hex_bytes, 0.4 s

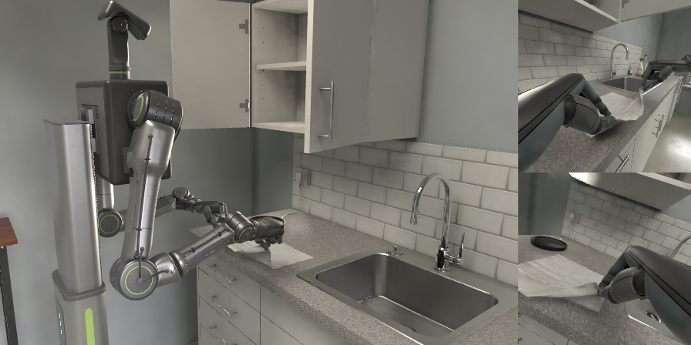R 31 529 1362, 13 85 51, 68 -45 58, 0, tips 17 48 149, 20 61 149, 7 53 75, -12 51 67, -26 49 61. L -141 539 1566, 42 67 -61, -89 43 -15, 0, tips 17 -44 149, 20 -59 149, 8 -54 74, -12 -51 67, -26 -50 60. Camera 1530, 0 20 98, 100 0 0

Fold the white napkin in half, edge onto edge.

7AE9DE7EDADC89F999FFF80080080080080080080080080080080080080080080075957C76266682C632FFF8008008008017EF7FD800800800800800800800800800
